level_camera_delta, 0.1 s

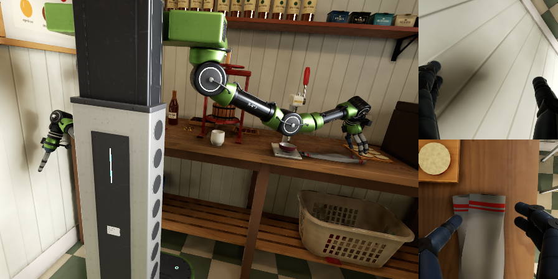R 760 282 998, 41 91 -7, -6 -5 -100, 75, tips 0 -47 146, 12 46 147, -12 46 147. L -803 485 1018, -58 79 21, 33 46 -82, 126, tips 0 75 145, 12 -74 147, -12 -74 147. Camera 1263, 3 29 96, 100 -10 0

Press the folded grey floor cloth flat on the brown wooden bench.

R518509499497498492501t500499500i500500500m500500500 L500500500
